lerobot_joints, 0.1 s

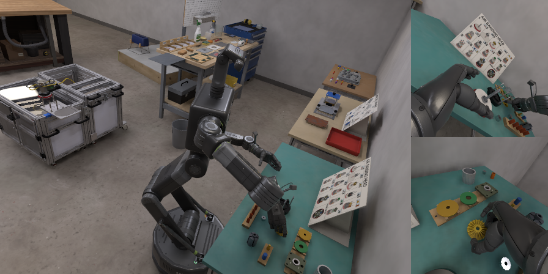R joints 83 39 -123 111 -144 90 -3, 443 -258 840, 40 8 -91, 19 -98 0, 41, tips 15 9 117, 15 85 118, 6 44 75, -10 40 66, -22 39 59. L joints -20 14 1 111 96 -38 3, 362 111 903, 19 -98 -9, -98 -19 0, 96, tips 15 12 123, 21 -106 124, 4 -106 125, -13 -107 122, -28 -104 102. Torso joints 347. Base. Camera 105 -1127 1840, -9 82 -56, 97 21 14
{"right_j1.pos": 82.6, "right_j2.pos": 39.2, "right_j3.pos": -123.3, "right_j4.pos": 111.4, "right_j5.pos": -143.5, "right_j6.pos": 89.6, "right_j7.pos": -2.9, "right_grip.pos": 42, "right_thumb_x.pos": 14.6, "right_thumb_y.pos": 8.8, "right_thumb_z.pos": 117.0, "right_index_x.pos": 14.8, "right_index_y.pos": 85.1, "right_index_z.pos": 117.7, "right_middle_x.pos": 6.4, "right_middle_y.pos": 43.7, "right_middle_z.pos": 74.6, "right_ring_x.pos": -10.0, "right_ring_y.pos": 40.1, "right_ring_z.pos": 65.7, "right_little_x.pos": -21.6, "right_little_y.pos": 39.0, "right_little_z.pos": 59.3, "left_j1.pos": -20.0, "left_j2.pos": 13.5, "left_j3.pos": 0.9, "left_j4.pos": 111.4, "left_j5.pos": 96.0, "left_j6.pos": -38.0, "left_j7.pos": 2.7, "left_grip.pos": 100, "left_thumb_x.pos": 15.1, "left_thumb_y.pos": 12.0, "left_thumb_z.pos": 123.1, "left_index_x.pos": 21.1, "left_index_y.pos": -105.7, "left_index_z.pos": 124.2, "left_middle_x.pos": 4.0, "left_middle_y.pos": -106.2, "left_middle_z.pos": 125.3, "left_ring_x.pos": -12.5, "left_ring_y.pos": -106.9, "left_ring_z.pos": 121.5, "left_little_x.pos": -28.1, "left_little_y.pos": -104.4, "left_little_z.pos": 102.2, "t1.pos": 346.7, "forward.pos": 0.0, "left.pos": 0.0, "turn_left.pos": 0.0}

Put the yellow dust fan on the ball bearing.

{"right_j1.pos": 81.2, "right_j2.pos": 38.3, "right_j3.pos": -123.5, "right_j4.pos": 110.1, "right_j5.pos": -144.4, "right_j6.pos": 89.5, "right_j7.pos": -1.7, "right_grip.pos": 43, "right_thumb_x.pos": 14.5, "right_thumb_y.pos": 8.7, "right_thumb_z.pos": 117.0, "right_index_x.pos": 14.8, "right_index_y.pos": 85.1, "right_index_z.pos": 117.8, "right_middle_x.pos": 6.5, "right_middle_y.pos": 43.7, "right_middle_z.pos": 74.6, "right_ring_x.pos": -10.0, "right_ring_y.pos": 39.9, "right_ring_z.pos": 65.6, "right_little_x.pos": -21.1, "right_little_y.pos": 38.8, "right_little_z.pos": 58.9, "left_j1.pos": -20.0, "left_j2.pos": 13.5, "left_j3.pos": 0.9, "left_j4.pos": 111.4, "left_j5.pos": 95.9, "left_j6.pos": -38.0, "left_j7.pos": 2.7, "left_grip.pos": 100, "left_thumb_x.pos": 15.0, "left_thumb_y.pos": 12.0, "left_thumb_z.pos": 123.1, "left_index_x.pos": 21.1, "left_index_y.pos": -105.6, "left_index_z.pos": 124.2, "left_middle_x.pos": 3.9, "left_middle_y.pos": -106.2, "left_middle_z.pos": 125.3, "left_ring_x.pos": -12.6, "left_ring_y.pos": -106.9, "left_ring_z.pos": 121.5, "left_little_x.pos": -28.1, "left_little_y.pos": -104.4, "left_little_z.pos": 102.2, "t1.pos": 346.7, "forward.pos": 0.1, "left.pos": 0.0, "turn_left.pos": 0.0}
